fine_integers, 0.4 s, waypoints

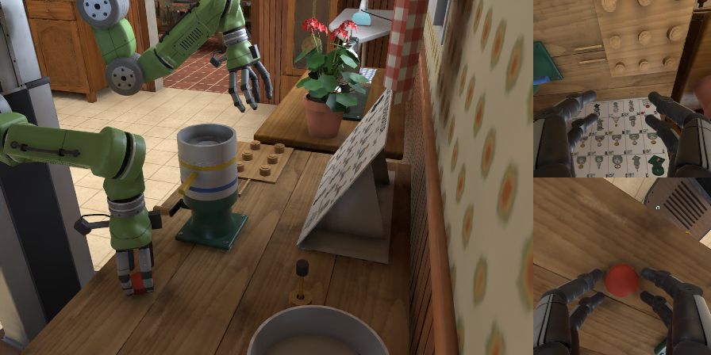R 447 -164 21, 0 1 -100, -63 78 1, 51, tips 18 -34 147, 18 34 146, -18 34 146, -18 -34 147. L 438 342 206, 34 0 -94, 0 100 0, 69, tips 19 43 146, 18 -43 146, -18 -43 146, -18 42 146. Base. Camera 924 -623 574, -37 79 -48, 90 43 1
44688,-16382,2054,-10435,29630,91,5136,1832,-3377,14668,1842,3359,14644,-1842,3370,14643,-1842,-3381,14662,43811,34167,20622,46,27954,0,6944,1862,4261,14613,1842,-4284,14628,-1842,-4276,14627,-1842,4239,14629,0,0,0

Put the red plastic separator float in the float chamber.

44658,-16406,1101,-10411,29637,83,5043,1832,-3429,14640,1842,3394,14649,-1842,3405,14648,-1842,-3370,14670,43791,34176,20566,48,27967,-12,6946,1861,4279,14614,1842,-4341,14628,-1842,-4309,14628,-1842,4271,14630,2,25,0
